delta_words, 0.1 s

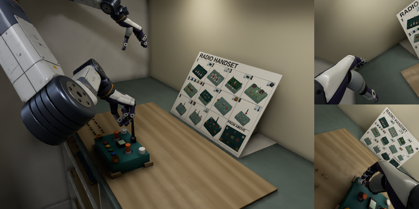R -121 416 816, 0 100 0, 82 0 57, 0, tips 14 40 124, 25 54 126, 7 56 125, -10 41 62, -21 40 56. L -108 241 1271, 0 100 0, -82 0 -57, 96, tips 15 12 123, 21 -106 124, 4 -106 125, -13 -106 122, -28 -104 102. Base. Camera 509, 0 39 92, 100 0 0

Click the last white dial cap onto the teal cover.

R up 17 open 37t500479501i500520500m500517500r500499503l500500502 L right 0t500500500i500500500 B500500500
